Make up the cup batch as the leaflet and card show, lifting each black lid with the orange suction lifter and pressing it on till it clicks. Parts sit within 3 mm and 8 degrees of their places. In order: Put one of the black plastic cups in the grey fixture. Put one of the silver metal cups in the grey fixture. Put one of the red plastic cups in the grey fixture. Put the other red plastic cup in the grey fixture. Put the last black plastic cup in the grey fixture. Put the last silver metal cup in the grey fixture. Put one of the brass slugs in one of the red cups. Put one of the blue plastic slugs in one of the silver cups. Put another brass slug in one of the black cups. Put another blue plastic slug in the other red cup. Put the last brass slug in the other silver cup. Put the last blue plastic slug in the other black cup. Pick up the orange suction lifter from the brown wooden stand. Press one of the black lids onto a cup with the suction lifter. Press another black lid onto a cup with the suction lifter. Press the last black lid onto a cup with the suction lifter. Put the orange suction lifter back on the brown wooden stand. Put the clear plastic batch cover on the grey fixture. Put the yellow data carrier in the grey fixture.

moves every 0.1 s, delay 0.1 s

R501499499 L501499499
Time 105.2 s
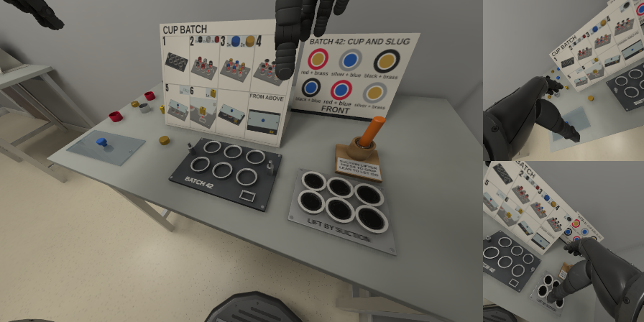C549 R511511301500600500529500596096t515488623i521606624m504606625r487607622l472604602e574488249 L416503326500600500471500404096t515512623i521394624m504394625r487393622l472396602e377504252

R500495497 L500495497
R500487496501500500500e498494502 L500487495501500500500e499488495
R500477494e497487502 L500477494e498476490
R500470494e496480500 L500469494e499467489
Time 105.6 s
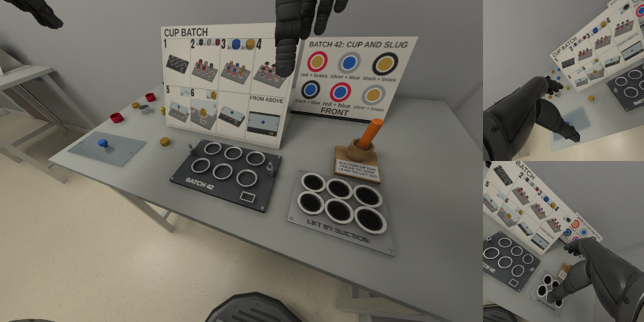C548 R512510302500600500529500596096t515488623i521606624m504606625r487607622l472604602e575490252 L417503328500600501470501404096t515512623i521394624m504394625r487393622l472396602e377504253

R500470496501500500500e494479498 L500469496501500500500e502465492
R501475500e495480498 L501474500e502469494
R501478502e496481498 L501478502e501472495
R501480502e496482498 L502479502e500473496
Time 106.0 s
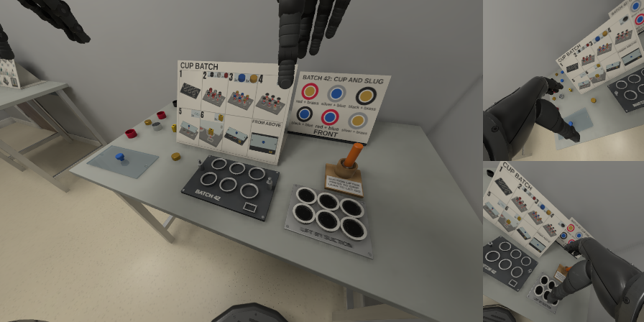C544 R515513310500600501530499595096t515488623i521606624m504606625r487607622l472604602e576495258 L420506336500600501470501405096t515512623i521394624m504394625r487393622l472396602e381504259

R501480501499500500500e497482498 L502479501499500500500e501473496
R502483500e498483498 L502483501e499475497
R502490501e500487500 L501490502e497481498
R502498501 L501497501
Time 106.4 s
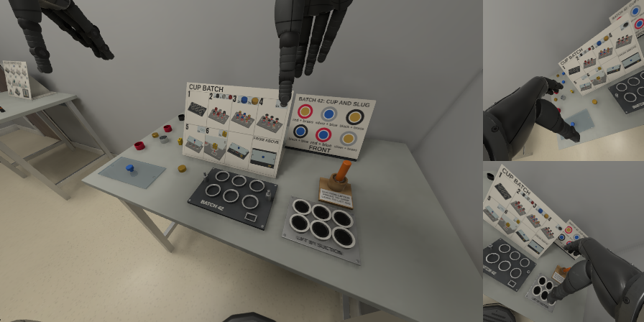C541 R517518317500600500530500595096t515488623i521606624m504606625r487607622l472604602e577499264 L422511344500600500470500405096t515512623i521394624m504394625r487393622l472396602e383505264

R502501501 L501500501500500500500
hold
hold
hold
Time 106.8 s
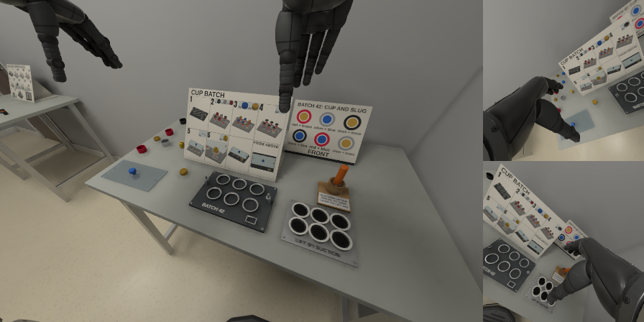C541 R518519318500600500530500595096t515488623i521606624m504606625r487607622l472604602e578500264 L422512345500600500470500405096t515512623i521394624m504394625r487393622l472396602e383505264

hold
L500498497
L496499497500499500500
L491500496500498500500
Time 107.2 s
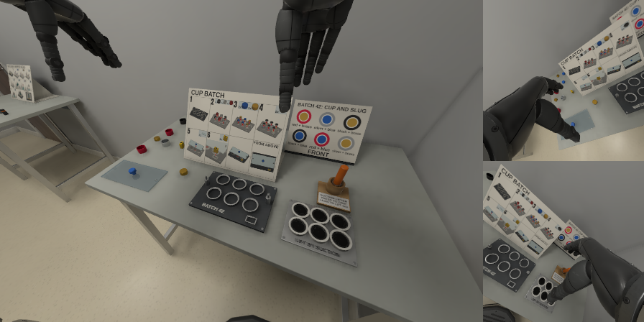C541 R518519318500600500530500595096t515488623i521606624m504606625r487607622l472604602e578500265 L422512344500600500470500405096t515512623i521394624m504394625r487393622l472396602e382506264

L486500494500497500500
L482502491501497499500e491508490
L477504490501496498500e488511487
L474506488500496498500e487514487
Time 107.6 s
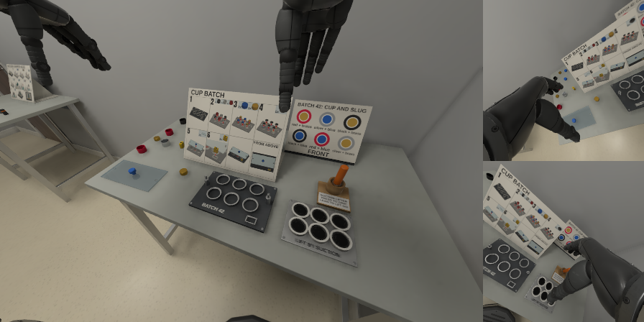C541 R518519318500600500530500595096t515488623i521606624m504606625r487607622l472604602e578500264 L415513342502600501474501403096t515512623i521394624m504394625r487393622l472396602e379509261

L472509488500496498500e486518488
L472512487499496498500e486521488
L473515488499496497500e485524489
L475517488499497497500e485526491
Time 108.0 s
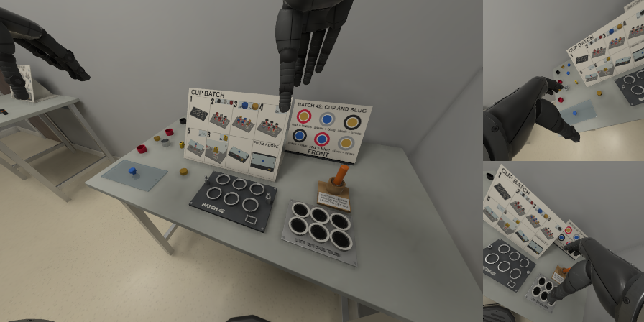C541 R518519318500600500530500595096t515488623i521606624m504606625r487607622l472604602e578500264 L403518337506600500480501402096t515512623i521394624m504394625r487393622l472396602e373517256

L478520489499498497500e486528493
L482522491499499497500e488530496
L487524493498500497500e490531500
L493525496498502497500e492530504
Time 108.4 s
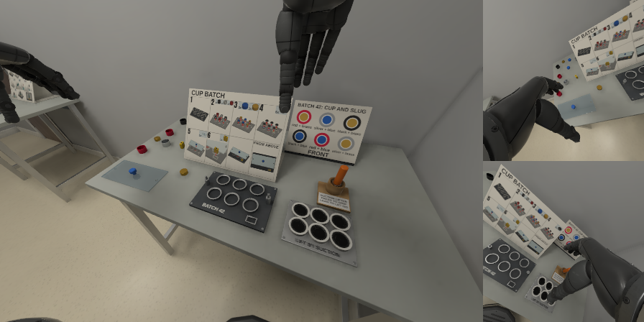C541 R518519318500600500530500595096t515488623i521606624m504606625r487607622l472604602e578500265 L395528334511599499482501402096t515512623i521394624m504394625r487393622l472396602e368530254

L499524499498503497500e494529508
L504522501499504498500e496528511
L509519502499506499500e498526514
L513516504499507501500e500523516
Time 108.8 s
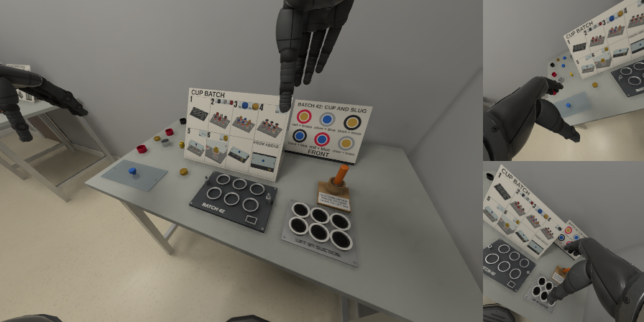C541 R518519318500600500530500595096t515488623i521606624m504606625r487607622l472604602e578500264 L396537334514599496476500403096t515512623i521394624m504394625r487393622l472396602e366541258

L517513505500507501500e502519521
L520509506500507502500e504517521
L522505506501507503500e504512521
L523503505501507504500
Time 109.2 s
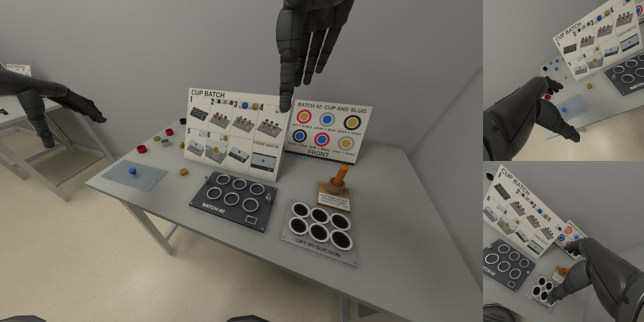C541 R518519318500600500530500595096t515488623i521606624m504606625r487607622l472604602e578500264 L403542337511599495467499406096t515512623i521394624m504394625r487393622l472396602e367548266

L522500504502507504500e506507519
Re498500500 L521497504502507504500e506502516
L518496503502506504500
L518494502503505504500
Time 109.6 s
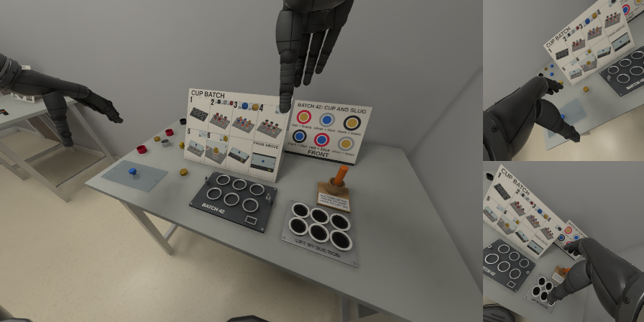C541 R518519318500600500530500595096t515488623i521606624m504606625r487607622l472604602e578500265 L411542339506600497458499409096t515512623i521394624m504394625r487393622l472396602e370550273

L516494502503505504500
L512495501502503503500
L509496500501502502500
L505497499501501502500e500497502
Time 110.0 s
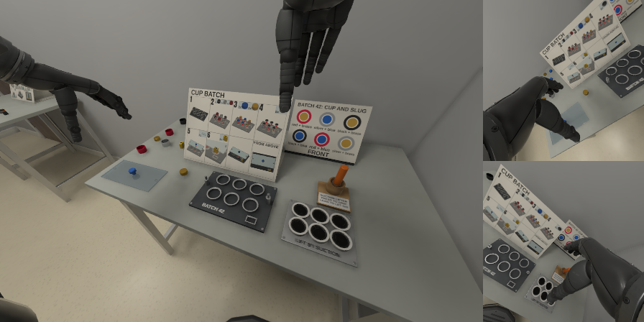C541 R518519318500600500530500595096t515488623i521606624m504606625r487607622l472604602e578500264 L415541340501600499454500411096t515512623i521394624m504394625r487393622l472396602e372550278

L503498498
hold
hold
hold
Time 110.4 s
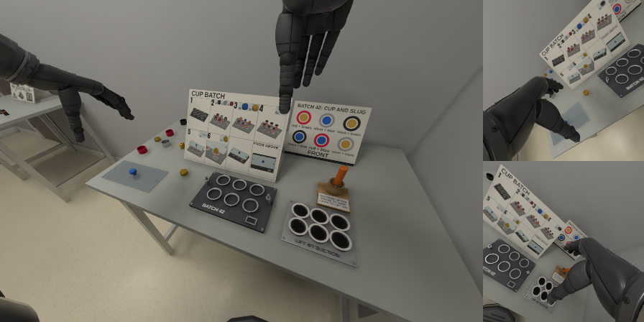C541 R518520318500600500530500595096t515488623i521606624m504606625r487607622l472604602e578501265 L416541340500600500454500411096t515512623i521394624m504394625r487393622l472396602e372550278

hold
L501498499
B500501499
B501505497
B502511493
B503518488
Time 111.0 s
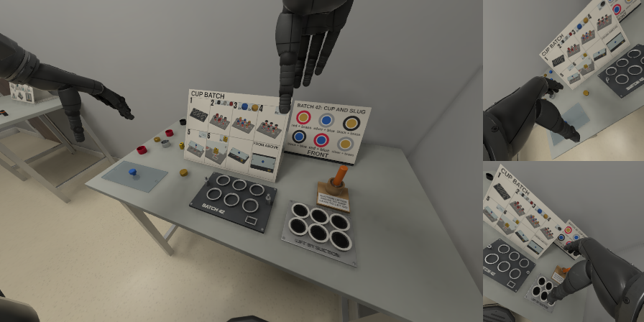C540 R518519318500600500530500595096t515488623i521606624m504606625r487607622l472604602e577501265 L416541340500600500454500411096t515512623i521394624m504394625r487393622l472396602e371550279

R498499500499500500500 B505525483
B506532479
B507538475
B509543471
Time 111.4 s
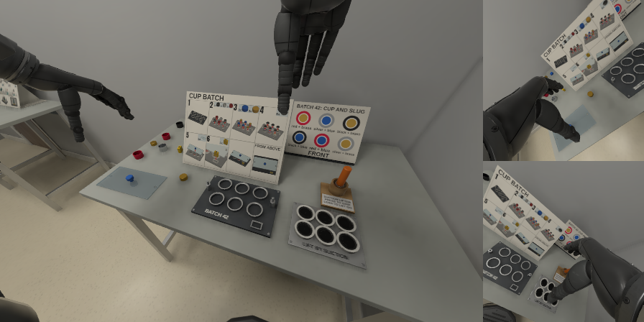C540 R517519318500600499530501595096t515488623i521606624m504606625r487607622l472604602e575500265 L416541340500600500454500411096t515512623i521394624m504394625r487393622l472396602e370550281

B510548468
B510552465
L500499500 B511554463
B512557462
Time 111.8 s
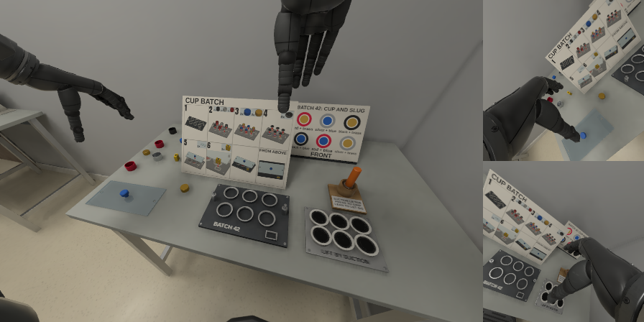C541 R517519318500600499530501595096t515488623i521606624m504606625r487607622l472604602e576500265 L416541340500600500454500411096t515512623i521394624m504394625r487393622l472396602e370550282

B512559461
B512559460
B512558460
B512557462
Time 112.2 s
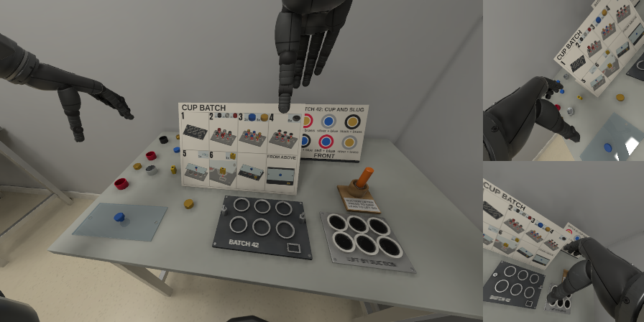C541 R518519318500600499530501595096t515488623i521606624m504606625r487607622l472604602e576501265 L416541340500600500454500411096t515512623i521394624m504394625r487393622l472396602e371550282

B512557463
B511553464
B510549466
B509545470
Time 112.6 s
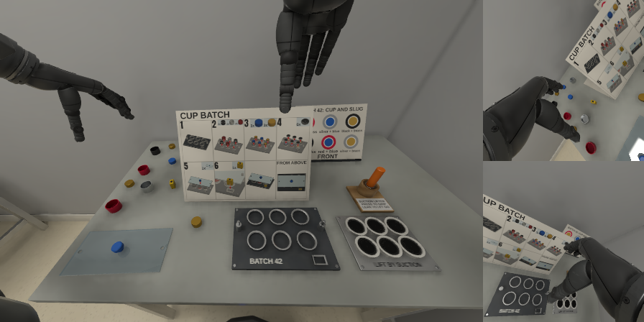C541 R518519318500600499530501595096t515488623i521606624m504606625r487607622l472604602e577501265 L416541340500600500454500411096t515512623i521394624m504394625r487393622l472396602e371549281

R503499498 B508541473
B507535476
B505529480
B504522485
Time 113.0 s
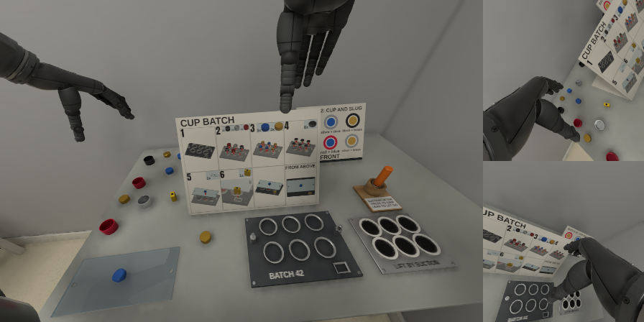C541 R518520318500600499530501595096t515488623i521606624m504606625r487607622l472604602e578501264 L417541340500600500454500411096t515512623i521394624m504394625r487393622l472396602e372549280

B503516490
B502509495
hold
hold
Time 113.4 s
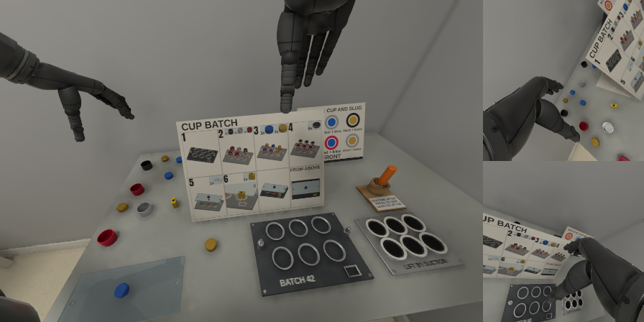C541 R518520318500600499530501595096t515488623i521606624m504606625r487607622l472604602e579501264 L417541340500600500454500411096t515512623i521394624m504394625r487393622l472396602e373549278

hold
R500499499
hold
hold
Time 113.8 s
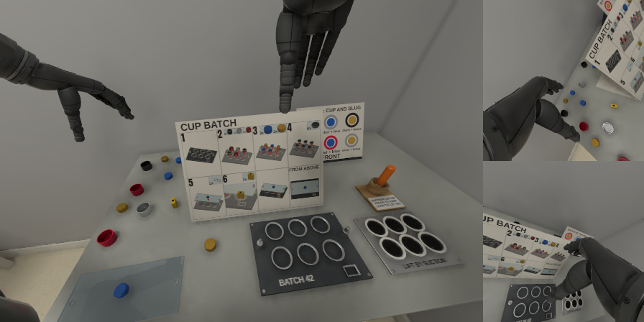C541 R518520318500600499530501595096t515488623i521606624m504606625r487607622l472604602e578501265 L416541340500600500454500411096t515512623i521394624m504394625r487393622l472396602e372550278

hold
hold
hold
Lr500501500
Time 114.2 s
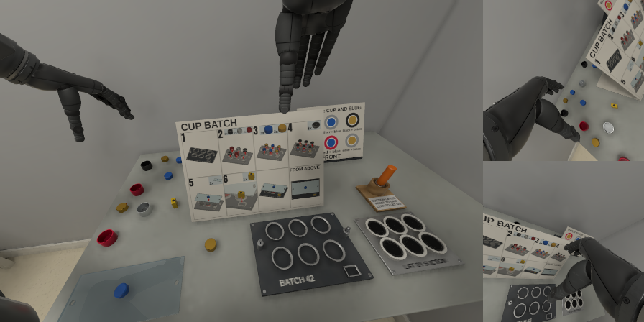C541 R518520318500600499530501595096t515488623i521606624m504606625r487607622l472604602e578501265 L416541340500600500454500411096t515512623i521394624m504394625r487393622l472396602e372549278

Li501500500m501500500r500518501l500505503
Li502500500r501547490l503533506
Li502500500m502500500r502562461l507560489
Lr502543450l507556460
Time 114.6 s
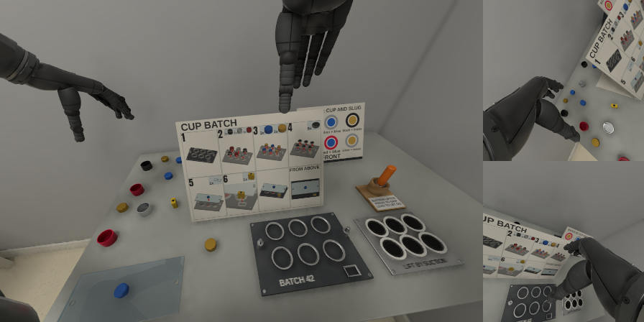C541 R518520318500600499530501595096t515488623i521606624m504606625r487607622l472604602e578501265 L416541340500600500454500411096t515512623i523395624m505394625r488430617l474418609e372550278

Lr501516458l502528455
Lr501502481
Ll501500492
Rt500502501i500498501m500498500r500498500l500499501 L501499499t500498501i500505501m500502500r500500498l501500496
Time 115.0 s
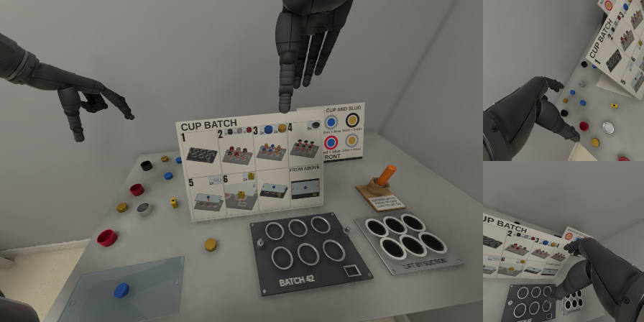C541 R518520318500600499530501595096t515488623i521606624m504606625r487607622l472604602e578501265 L416541340500600500454500411096t515512623i523394624m506394625r490460568l478461563e372549278

R506500497t500507501i500493501m500492500r500492500l500495503e504496495 L501501504501502500500t500493501i500511501m500508500r500500499
R513501494t500511501i500489501m500488500r500488500l500492504e511493488 L503505511502505501500t500489501i501514501m500512500
R523501490t500512500i500487500m500488500r500488500l501492504e520490479 L505510520503509502500t500487501i501512500m500512500
R532503487t500512500i500489500m500488500r500488500l501492504e527494477 L507514528505512502500t500488500i500510500m500512500
